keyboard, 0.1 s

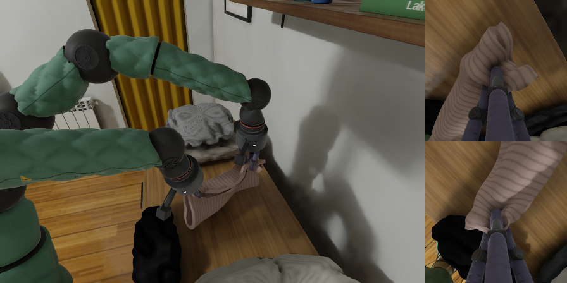R -60 470 409, 15 92 37, 99 -17 1, 10. L 99 467 511, 3 99 10, 100 -3 3, 12. Camera 645, -2 59 81, 100 3 0

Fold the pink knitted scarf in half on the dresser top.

R> a6 r19 w7 i2 q1 l1 x4 L> a9 r20 w10 q1 l1 x5
